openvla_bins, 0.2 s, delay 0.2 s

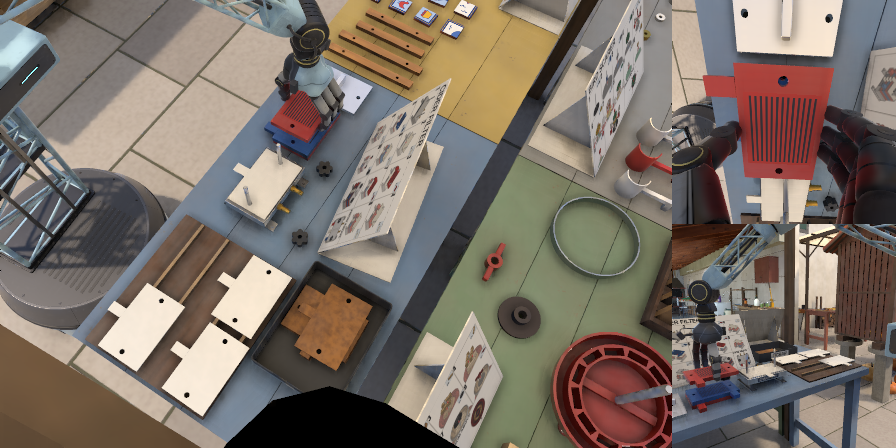R -71 -302 1365, -3 41 91, 86 48 -18, 104, tips 0 -69 176, 30 59 178, 0 59 178, -30 59 178. Base. Camera 1222, 3 -41 -91

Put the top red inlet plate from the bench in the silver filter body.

120 133 101 128 128 128 150 128 128 128 128 128 128 128 128 128 128 128 128 128 128 128
